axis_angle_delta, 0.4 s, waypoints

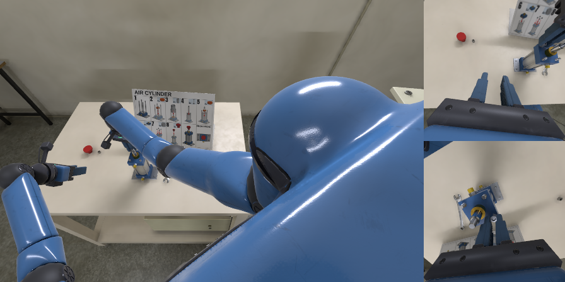R 685 -197 172, 0 0 -100, 87 50 0, 12. L 722 10 207, 31 -48 -82, -84 -54 0, 30. Base. Head -48 52. Camera 80 -56 877, 41 -46 -79, -74 -67 0

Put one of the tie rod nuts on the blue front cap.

right position: -0.4 -0.1 -0.2; rotation: 0.00 0.00 -1.00 32.8; gripper: 0.0
left position: 0.0 0.1 0.0
base: 0.0 0.0 0.0
head: 0.1 0.0
